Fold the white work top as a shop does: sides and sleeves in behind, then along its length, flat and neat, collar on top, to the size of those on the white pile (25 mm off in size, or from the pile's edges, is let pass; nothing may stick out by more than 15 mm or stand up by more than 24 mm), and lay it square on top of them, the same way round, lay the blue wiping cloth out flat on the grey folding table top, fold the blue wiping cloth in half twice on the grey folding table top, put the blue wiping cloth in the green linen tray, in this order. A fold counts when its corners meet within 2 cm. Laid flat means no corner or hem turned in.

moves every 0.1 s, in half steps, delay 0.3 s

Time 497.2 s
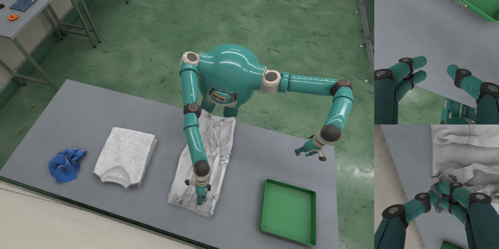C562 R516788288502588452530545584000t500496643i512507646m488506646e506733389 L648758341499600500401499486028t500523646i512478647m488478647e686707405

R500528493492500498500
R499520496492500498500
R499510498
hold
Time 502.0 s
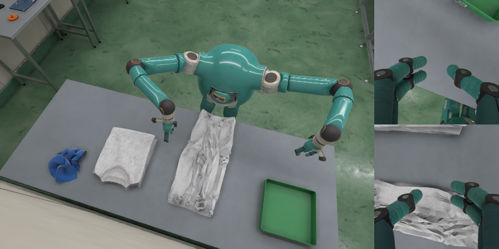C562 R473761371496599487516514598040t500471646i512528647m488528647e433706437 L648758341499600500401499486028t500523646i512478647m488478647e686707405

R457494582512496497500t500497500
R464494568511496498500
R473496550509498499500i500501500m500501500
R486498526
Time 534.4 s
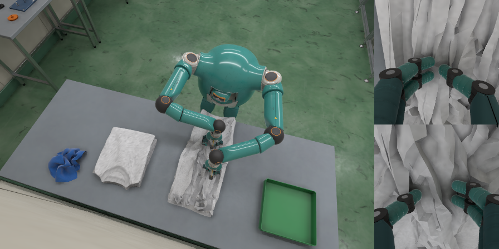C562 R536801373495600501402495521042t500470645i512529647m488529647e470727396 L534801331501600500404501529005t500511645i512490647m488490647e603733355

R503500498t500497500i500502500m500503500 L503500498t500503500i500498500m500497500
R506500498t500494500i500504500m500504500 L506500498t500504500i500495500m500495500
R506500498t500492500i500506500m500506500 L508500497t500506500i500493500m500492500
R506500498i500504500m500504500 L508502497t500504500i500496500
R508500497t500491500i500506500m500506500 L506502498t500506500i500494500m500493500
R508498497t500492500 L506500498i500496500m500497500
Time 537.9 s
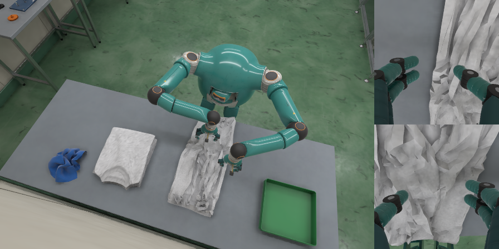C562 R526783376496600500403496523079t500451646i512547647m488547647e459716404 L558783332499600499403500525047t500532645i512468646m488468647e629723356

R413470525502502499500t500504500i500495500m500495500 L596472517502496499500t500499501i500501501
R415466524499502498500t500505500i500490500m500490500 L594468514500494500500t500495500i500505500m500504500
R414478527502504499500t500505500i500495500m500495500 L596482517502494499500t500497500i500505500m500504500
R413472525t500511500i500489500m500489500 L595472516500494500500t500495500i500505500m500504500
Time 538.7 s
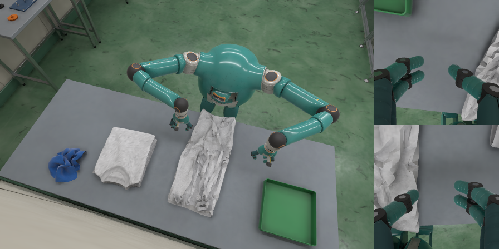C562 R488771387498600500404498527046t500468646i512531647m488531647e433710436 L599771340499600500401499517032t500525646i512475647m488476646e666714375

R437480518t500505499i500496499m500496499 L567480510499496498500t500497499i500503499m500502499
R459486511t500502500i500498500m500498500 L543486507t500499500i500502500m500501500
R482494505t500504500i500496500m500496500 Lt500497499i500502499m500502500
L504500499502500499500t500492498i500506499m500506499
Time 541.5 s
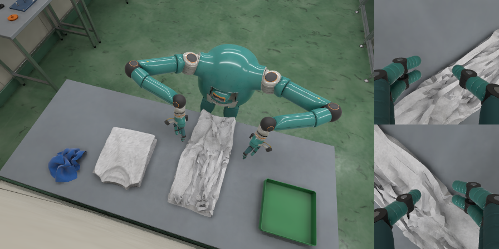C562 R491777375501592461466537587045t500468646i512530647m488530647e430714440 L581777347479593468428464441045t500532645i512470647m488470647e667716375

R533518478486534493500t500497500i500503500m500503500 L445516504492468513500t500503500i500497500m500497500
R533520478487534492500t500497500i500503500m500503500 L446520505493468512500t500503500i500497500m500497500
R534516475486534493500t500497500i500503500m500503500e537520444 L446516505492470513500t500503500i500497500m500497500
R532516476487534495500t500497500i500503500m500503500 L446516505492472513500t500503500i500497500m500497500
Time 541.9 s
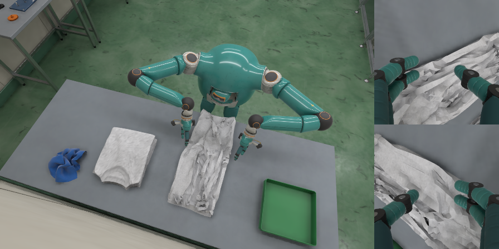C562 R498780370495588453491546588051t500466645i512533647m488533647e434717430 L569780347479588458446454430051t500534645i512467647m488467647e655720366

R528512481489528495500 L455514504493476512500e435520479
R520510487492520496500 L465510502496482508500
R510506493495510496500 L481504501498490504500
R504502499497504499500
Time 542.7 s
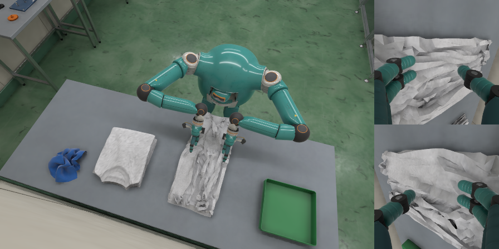C562 R507785363483582445524557578059t500461645i512538647m488538647e446725413 L553785348483582445476443421059t500539645i512462647m488463647e633729356

B485500500
B472500500
R502496506 B461500500
L502498506 B452500500
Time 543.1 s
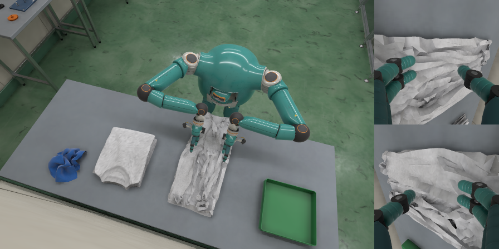C562 R508785363483582445524557578059t500461645i512538647m488538647e446725414 L553785349483582446476443421059t500539645i512462647m488463647e633729357

B444500500
B439500500
B435500500
B434500500
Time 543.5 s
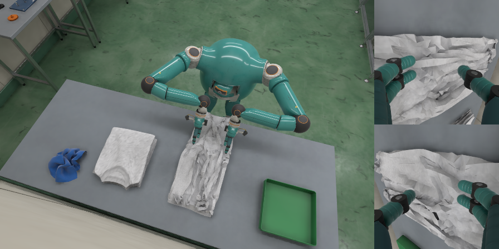C562 R512785378483582445524557578059t500461645i512538647m488538647e451725428 L557785363483582446476443421059t500539645i512462647m488463647e638729372

B435501500
B438501500
B444500500
B451500500
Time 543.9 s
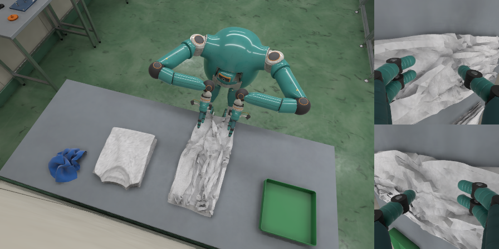C562 R520785404483582445524558578059t500461645i512538647m488538647e459725455 L566785390483582446476443421059t500539645i512462647m488463647e646729398

B460500500
B471500500
B482500500
L498502497500500500500
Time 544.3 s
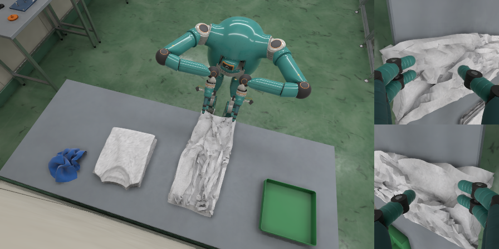C562 R528785428483582445524558578059t500461645i512538647m488538647e466725478 L573785414483582445476443422059t500539645i512462647m488463647e653729422

L498502497
hold
hold
hold
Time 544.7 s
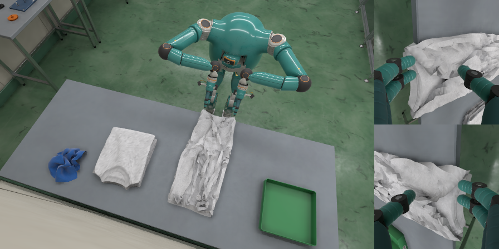C562 R531785437483582445524558578059t500461645i512538647m488538647e469725487 L576785423483582445476443422059t500539645i512462647m488463647e656729430

hold
hold
R500502500 L500502500
R501512502 L501512502
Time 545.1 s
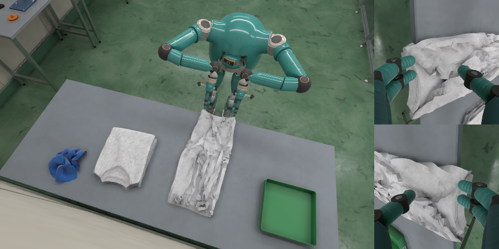C562 R530785436483582445524558578059t500461645i512538647m488538647e469725486 L575785422483582445476443422059t500539645i512462647m488463647e656729430

R499524503t500499500i500501500m500501500 L501524502t500501500i500499500m500499500
R499540503 L499540503
R499550503 L501550504
R499556503m500501500 L502556503i500499500m500499500
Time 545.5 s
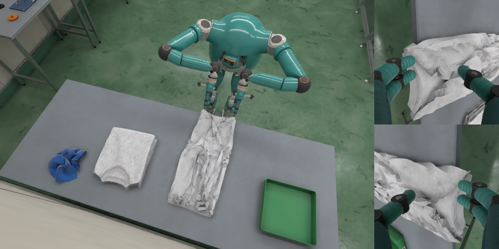C562 R531787436483582445524557578060t500461645i512538647m488538647e469726486 L576787422483582445476443422059t500539645i512462647m488463647e656730430

R498554501 L500556500
R496554498e503528498 L498554497e494530502
R496552493 L498552494
R497542492 L497542492
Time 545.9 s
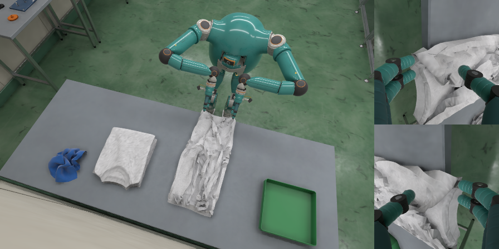C562 R530797437483582445524557578061t500460645i512538647m488538646e469733486 L576798423483582445476443422061t500540645i512462647m488462647e655737430

R497530492 L497530492
R499516496 L498514497
hold
hold
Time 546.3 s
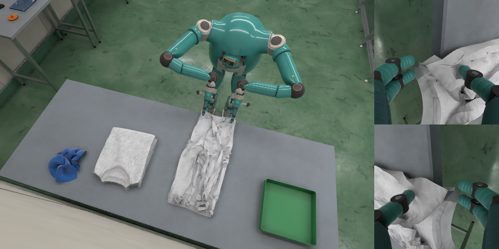C562 R530807435483582445524558578061t500460645i512538647m488539646e470739486 L575808421483582445476443422061t500540645i512461647m488462647e654743430

L500500500
hold
R499500503 L502500503
R503500508 L503500508
R503500512 L503500512
R506502516 L504502517
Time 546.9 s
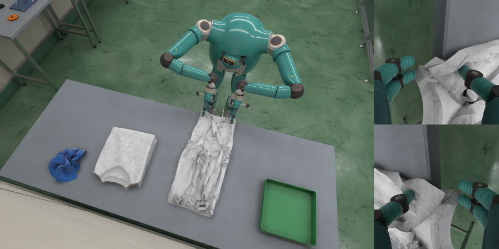C562 R530809435483582445524557578061t500460645i512538647m488539646e470740486 L575809421483582445476443422061t500540645i512461647m488462647e654744430

R505502518 L505502518
R506502520 L507502517
R505502514 L505500514e497496499
R504502509 L502500511
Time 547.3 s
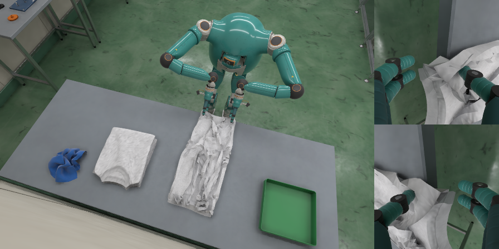C562 R530809437483582445524558578061t500460645i512538647m488539646e470741486 L576809424483582445476443422061t500540645i512461647m488462647e654745430

hold
R501502502 L501502502
hold
R500500500
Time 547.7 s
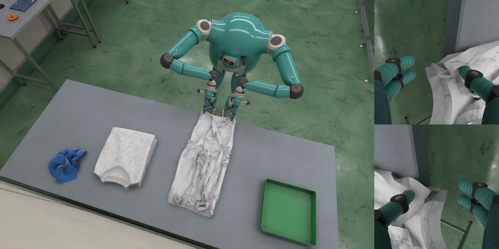C562 R531809441483582445524558578061t500460645i512538647m488539646e470742486 L577809427483582445476442422061t500540645i512461647m488462647e654745430

R500498500 L500498500
R500492500 L499492498
R498484497 L498484497
R496482491 L497482492
R495484486e499480498 L497484485
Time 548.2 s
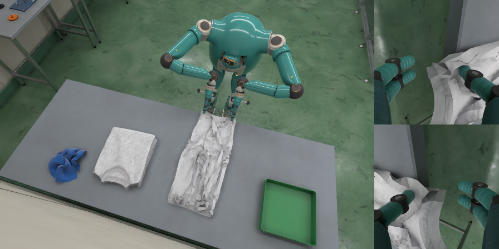C562 R531809441483582445524557578061t500460645i512538647m488539646e470742486 L577809427483582445476443422061t500540645i512461647m488462647e654745431

R494492480 L495492479
R493500478 L492500477
R494512480 L492510481
R493518483 L494518484
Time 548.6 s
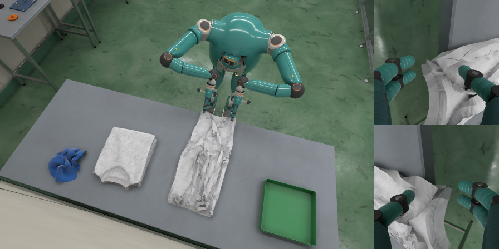C562 R531806439483582445524558578061t500460645i512538647m488539646e470739486 L576806425483582445476443422061t500540645i512461647m488462647e654743430

R498520489 L496522491
R499516496 L498518494
R502510499
R500504500
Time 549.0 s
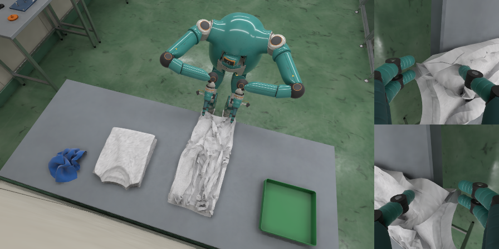C562 R529808435483582445524557578061t500460645i512538647m488539646e470739486 L575808421483582445476443422061t500540645i512461647m488462647e654744430

L500502500
hold
hold
hold
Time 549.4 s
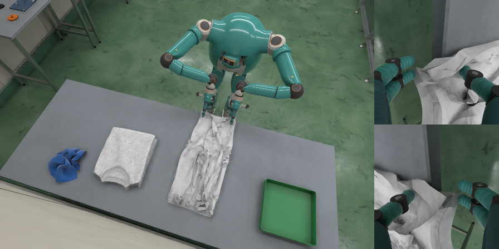C562 R529810434483582445524558578061t500460645i512538647m488539646e470741486 L575810420483582445476443422062t500540645i512461647m488462647e654745431

R501500502 L502500503
R502500506 L502500506
R502500511 L502500511
R505500514 L505500514
R505500514 L506502516
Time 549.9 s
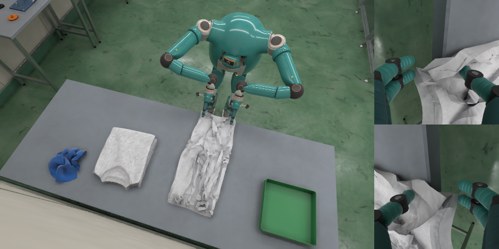C562 R529810434483582445524558578062t500460645i512538647m488539646e470741486 L575810420483582445476443422062t500540645i512461647m488462647e654745431

R505500514 L505502514e497498499
R506500516 L504500517
R506500516 L506500516
R503500512 L505502511t500498501
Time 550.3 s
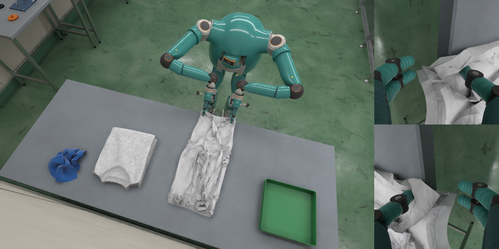C562 R530810437483582445524558578062t500460645i512538647m488539646e470741486 L576810423483582445476442422062t500541645i512461647m488462647e654746431

R503500508 L503500508
hold
Lt500497500
Lt500497499
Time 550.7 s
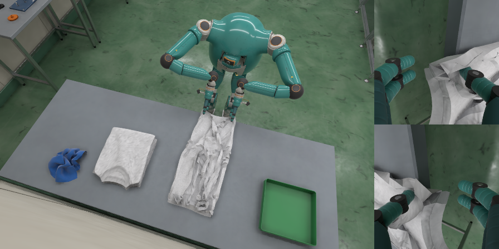C562 R531810440483582445524558578062t500460645i512538647m488539646e470742486 L577810426483582445476442422063t500541646i512461647m488462647e654746431

hold
Rt500504500i500497500m500496500 Lt500495499i500504500m500503500
R499498498t500505500i500496500 L499498498t500496500i500503500
R498496494t500503500i500497500m500497500 L498494494t500490499i500507499m500508499
R497494492t500505500i500495500m500495500 L497494492t500495500i500505500m500505500
R497492492t500503500i500498500m500498500 L497494492t500495500i500505500m500505500
R498492494t500510498i500492499m500492499e501486497 L497494492t500495500i500504500m500505500
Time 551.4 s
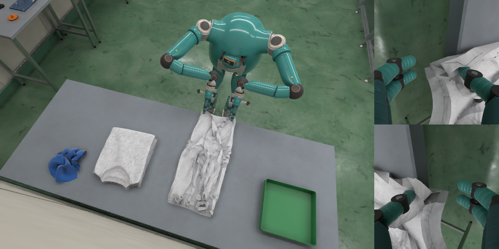C562 R531810440483582445524558578057t500462646i512536647m488536646e470742486 L577810426483582445476443422059t500539646i512464647m488463647e654746431

R498494494t500505500i500495500m500495500 L497492492t500495500i500505500m500505500
R497494492t500504500i500495500m500495500 L497492492t500495500i500505500m500505500
R497492492t500507501i500492501m500493501 L500494493t500495500i500508500m500505500
R497492492t500504500i500495500m500496500 L500494493t500495500i500505500m500505500
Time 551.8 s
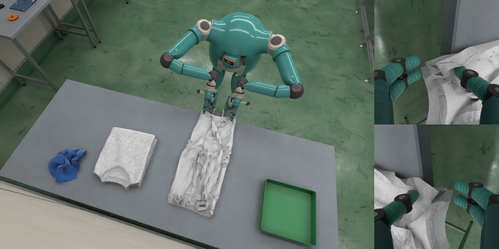C562 R531808439483582445524558578047t500468645i512532647m488532646e470740486 L576809425483582445476443422046t500532645i512469646m488470647e654745430

R497494492t500507500i500492500m500492500 L497494492t500492500i500508500m500508500
R497494492m500495500 L497494492t500495500i500505500m500505500
R498494494t500508500i500491500m500492500 L497494492t500492500i500508500m500508500
R498494494t500504500i500495500m500495500 L497492492t500495500i500505500m500505500
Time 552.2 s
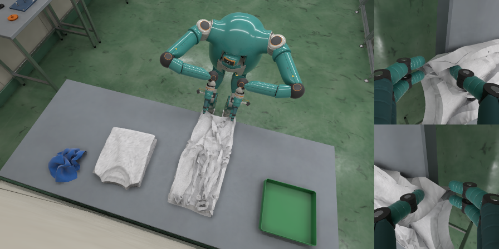C562 R530807437483582445524558578032t500475645i512524647m488525647e470739486 L576807423483582445476443422033t500526645i512477646m488476647e654744430

R497494492t500505500i500494500m500495500 L496492493t500495500i500505500m500505500
R498494494t500505500i500494500m500495500 L497494495t500495500i500505500m500505500
R499496496i500494500m500495500 L499496498t500495500i500505500m500505500
Rt500505500i500494500m500494500 Lt500495500i500505500m500505500
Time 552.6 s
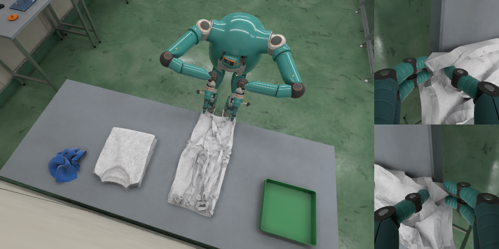C562 R530805436483582445524558578018t500482645i512516647m488517647e470738486 L575806422483582445476443422017t500518646i512484647m488484647e654743430

Rt500505500i500494500m500494500 Lt500495500i500506500m500505500
Rt500505500i500493499m500494500 Lt500495500i500506500m500505500
Rt500506499i500493499m500493499 Lt500494500i500506500m500506500
Rt500502499i500492499m500492499 Lt500494499i500507499m500506499
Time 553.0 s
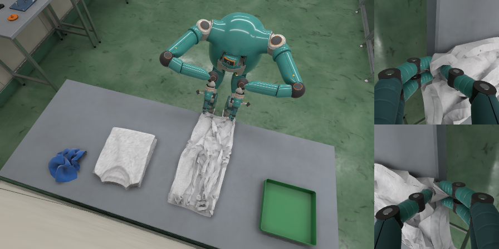C562 R530805435483582445524557578008t500487646i512511647m488512647e470737486 L575805421483582445476443422007t500513646i512489647m488489647e654742430

Rm500492499 Lt500493499i500508499m500507499
Rt500507497i500494497m500494497 Lt500494497i500506497m500505498
R499500498t500517493i500488494m500489494 Lt500485493i500513494m500511495
R499498498t500524489i500483491m500483491 L501500497t500477487i500519490m500517491
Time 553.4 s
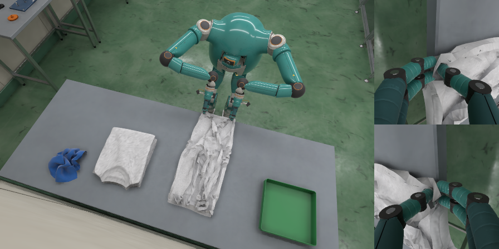C562 R530805435483582445524558578004t500486647i512507649m488508648e470737486 L575805421483582445476443422000t500509647i512492648m488494647e654742430

R499494503t500526487i500480490m500481491 L500496500t500475486i500521489m500519490
R502490506 L502492503i500520490m500518491
R503486508 L503486508
R501482509 L505480511
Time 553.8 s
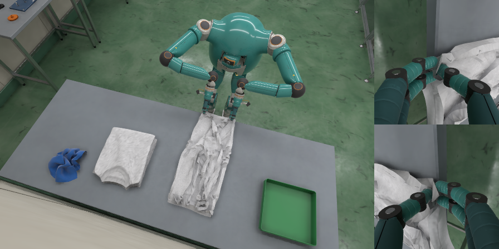C562 R529804435483582445524557578002t500487647i512506648m488507647e470737486 L575804421483582445476443422000t500508646i512494648m488495647e654742430

R502480511 L505480511e499482498
R503480512i500483491 L503480512
R503480512 L503480512
R502480511 L505480511
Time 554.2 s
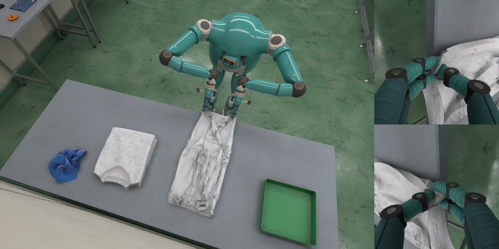C562 R530801437483582445524558578000t500490646i512503647m488505647e469736486 L576801423483582445476443422000t500507646i512494648m488496647e655740430

R501484509 L504484507
R502490506 L503490505
L501496504
R501498502
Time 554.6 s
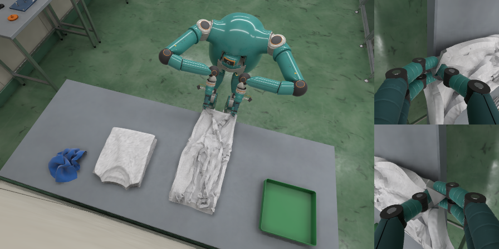C562 R531797439483582445524558578000t500490646i512503647m488505647e469734486 L576797425483582445476443422000t500507646i512494648m488496647e655737430

hold
hold
hold
hold
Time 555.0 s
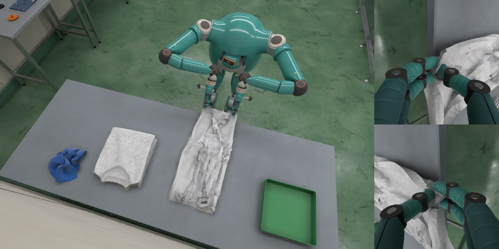C562 R531796440483582445524558578000t500490646i512503647m488505647e469733486 L577796426483582445476443422000t500507646i512494648m488496647e655737430

hold
R499498498 L499498498
R497490495e500484500 L499490491
R495478489 L496478483
R490464482 L494464473
R488456475 L491454465
R485450471 L490450463
R485452471 L490452463e501464502
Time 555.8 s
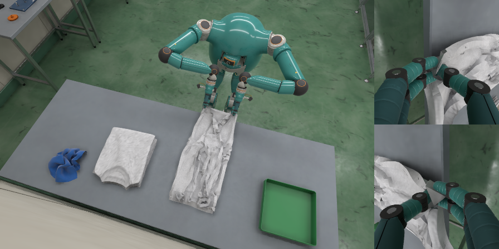C562 R530793438483582445524558578000t500490646i512503647m488505647e469730486 L576794424483582445476443422000t500507646i512494648m488496647e655735430

R483450468 L489450462
R483450468 L490448463
R483448468 L493450464
R482448466 L491448462
